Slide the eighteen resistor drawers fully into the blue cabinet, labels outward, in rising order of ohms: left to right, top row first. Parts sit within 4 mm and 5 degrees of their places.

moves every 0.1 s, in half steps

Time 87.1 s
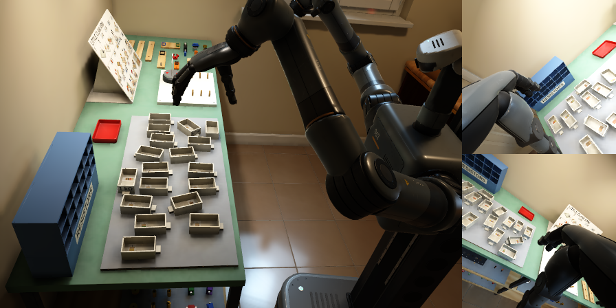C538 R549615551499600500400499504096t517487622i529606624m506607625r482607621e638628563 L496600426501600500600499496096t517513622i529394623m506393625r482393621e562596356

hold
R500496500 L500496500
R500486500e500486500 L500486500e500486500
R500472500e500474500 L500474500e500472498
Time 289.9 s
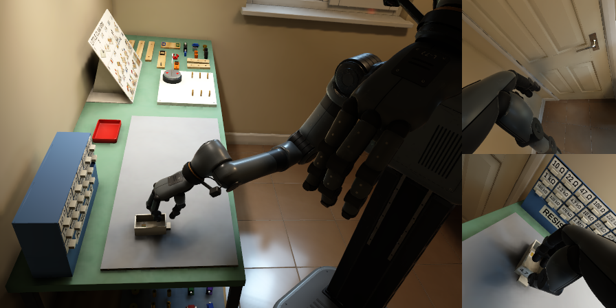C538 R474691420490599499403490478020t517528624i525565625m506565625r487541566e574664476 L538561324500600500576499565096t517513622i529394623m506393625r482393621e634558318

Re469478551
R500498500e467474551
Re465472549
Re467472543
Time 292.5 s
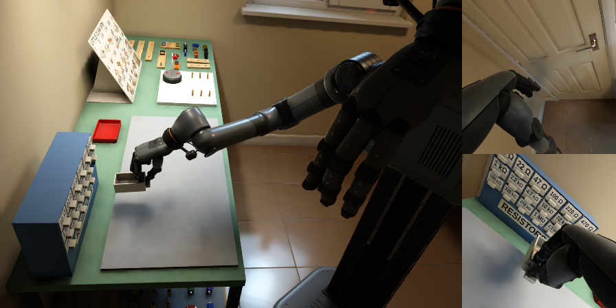C538 R456680444485599497403484483000t516540623i524553625m506553624r487541561e561649500 L538561324500600500576499565096t517513622i529394623m506393625r482393621e634558318

R437490573500506508500
R445492545r500501497
R456496521500502504500
R476498506500502502500
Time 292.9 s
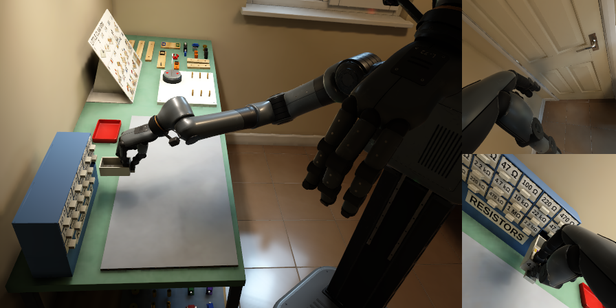C538 R442678458480598498403480487000t516540623i524553625m506553624r487542557e556645500 L538561324500600500576500565096t517513622i529394623m506393625r482393621e634558318

R492500500
hold
hold
hold
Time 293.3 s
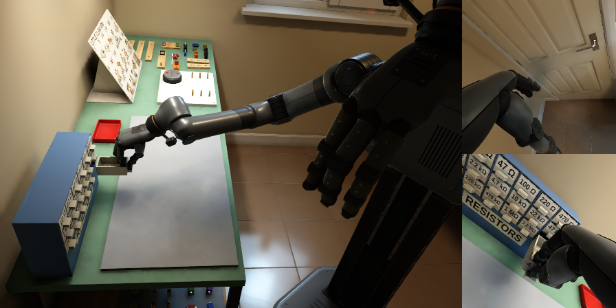C538 R441678458480598498403480487000t516540623i524553625m506553624r487542557e555645500 L538561324500600500576499565096t517513622i529394623m506393625r482393621e634558318

hold
hold
R502500498
R502500498
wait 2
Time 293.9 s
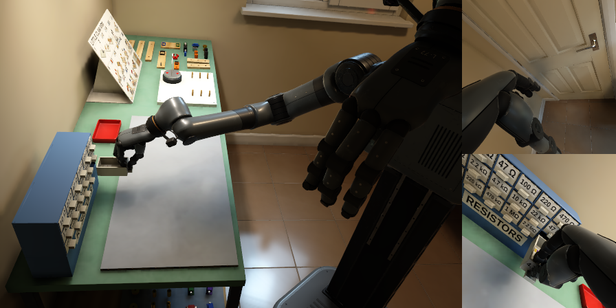C538 R441678457480598498403480487000t516540623i524553625m506553624r487542557e555646499 L538561324500600500576499565096t517513622i529394623m506393625r482393621e634558318

R494498500
R488496500500502502500
R484496500
R486500498
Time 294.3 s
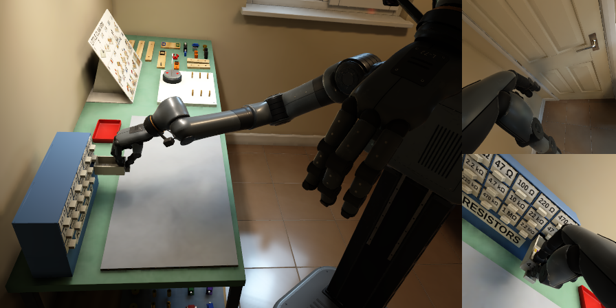C538 R439678457479598498403479488000t516540623i524553625m506553624r487542557e554645498 L538561324500600500576499565096t517513622i529394623m506393625r482393621e634558318

R484500498
R482500498
R478498498
R474498498500500502500
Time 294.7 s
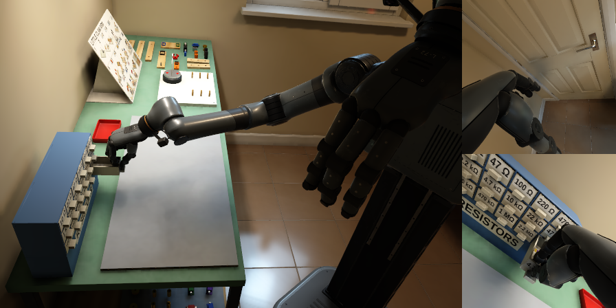C538 R435678457479598498403479488000t516540623i524553625m506553624r487542557e551644496 L538561324500600500576499565096t517513622i529394623m506393625r482393621e634558318

R472500498500500510500
R476500498498500518500
R488500498
hold
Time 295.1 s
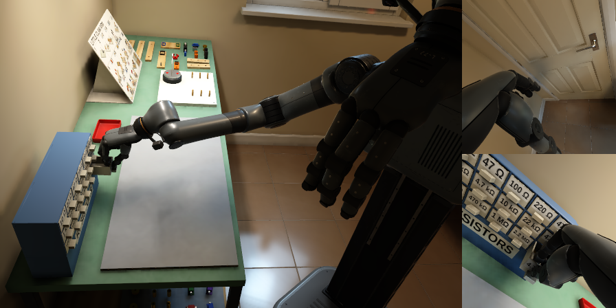C538 R430678457472596497405472488000t516540623i524553625m506553624r487542557e550645493 L538561324500600500576499565096t517513622i529394623m506393625r482393621e634558318

R500498500500500502500
hold
R500498500500502504500t505526488i499483492m500487493r500501500
R500496500500510514500t501509497i500494498m500495498
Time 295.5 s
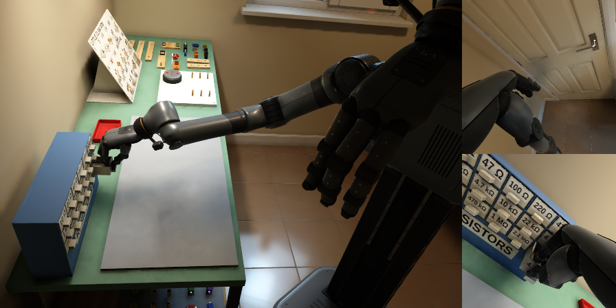C538 R429678457470595498405470488000t517540623i524553625m506553624r487542557e550645493 L538561324500600500576499565096t517513622i529394623m506393625r482393621e634558318

R502494498502518524500t500499500i500501500m500501500r500499500
R506488496503524530500t500499500r500499500
R506480496503524532500t500499500i500502500m500501499
R510478498503524532500t500499500i500502500m500501499
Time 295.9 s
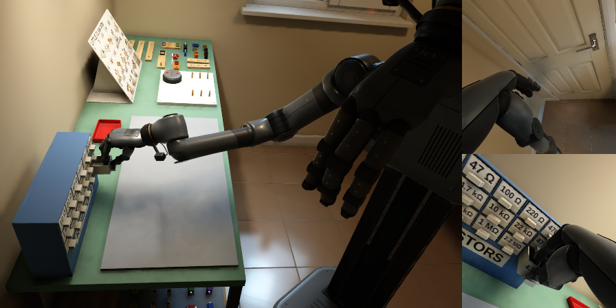C538 R429676456452588505412452502003t516537624i524555625m506557626r487541557e557654486 L538561324500600500576499565096t517513622i529394623m506393625r482393621e634558318

R516480498503524532500t500496499i501507499m500504498r500500502
R530494499505524530500t501493500i501508500m500507500r500499505e543532467
R542510501505524530500t501494500i501507499r500498506
R548532501502520526500i500503500r500499506
